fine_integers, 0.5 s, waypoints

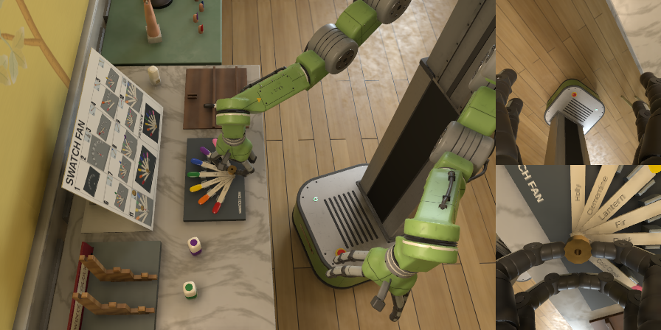R 521 -60 837, 0 0 -100, 77 -64 0, 20, tips 18 -18 131, 18 18 130, -18 6 129, -18 -5 129. L 386 397 1014, 16 -2 -99, 61 -79 12, 126, tips 18 74 147, 18 -74 147, -18 -74 147, -18 74 147. Base. Camera 704 535 1898, -18 -48 -86, -95 32 2
52112,-6027,83672,28438,13333,-48,1978,1842,-1769,13077,1842,1810,13027,-1842,580,12946,-1842,-530,12908,38627,39728,101432,28941,9988,2280,12610,1842,7401,14657,1842,-7409,14653,-1842,-7409,14653,-1842,7409,14653,0,0,0

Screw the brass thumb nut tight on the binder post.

51543,-5158,83612,30893,5604,19,516,1842,-1086,12688,1842,630,12497,-1842,-323,12417,-1842,286,12486,38666,39644,101450,28944,9988,2299,12610,1842,7402,14656,1842,-7410,14652,-1842,-7410,14652,-1842,7410,14652,0,-2,0
